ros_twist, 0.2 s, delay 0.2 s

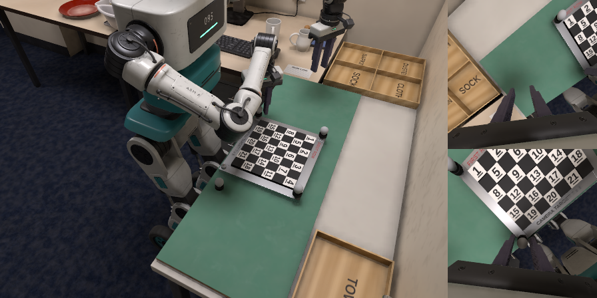R 288 89 56, 0 -1 -100, -77 -63 1, 41. L 424 326 147, 0 0 -100, -49 -87 0, 40. Base. Camera 586 -760 788, -32 62 -72, 89 45 -1

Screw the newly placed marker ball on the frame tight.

right_twist: {linear: {x: 0.000, y: 0.000, z: 0.000}, angular: {x: 0.00, y: 0.00, z: 0.94}}
right_gripper: {position: 0.041}
left_twist: {linear: {x: 0.000, y: 0.000, z: 0.000}, angular: {x: 0.00, y: 0.00, z: 0.00}}
left_gripper: {position: 0.040}
cmd_vel: {linear: {x: 0.000, y: 0.000}, angular: {z: 0.00}}
